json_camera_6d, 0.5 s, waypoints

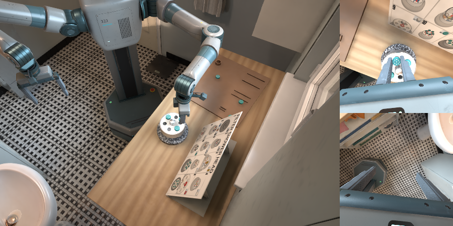R -558 -76 1058, 1 54 84, -94 30 -18, 128. L 62 27 1128, 1 54 84, 4 84 -54, 25. Base. Camera 1088, -1 -55 -84
{"right": {"position": [-0.558, -0.076, 1.058], "rotation": [0.347, 0.784, -0.514, -0.938, 0.298, -0.180], "gripper": 0.128}, "left": {"position": [0.062, 0.027, 1.128], "rotation": [0.999, -0.036, 0.010, 0.035, 0.842, -0.538], "gripper": 0.025}, "base": [0.000, 0.000, 0.000]}

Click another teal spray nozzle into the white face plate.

{"right": {"position": [-0.558, -0.076, 1.058], "rotation": [0.348, 0.784, -0.515, -0.938, 0.297, -0.180], "gripper": 0.128}, "left": {"position": [0.058, 0.034, 1.134], "rotation": [0.998, -0.056, 0.024, 0.060, 0.834, -0.549], "gripper": 0.014}, "base": [0.000, 0.000, -0.001]}
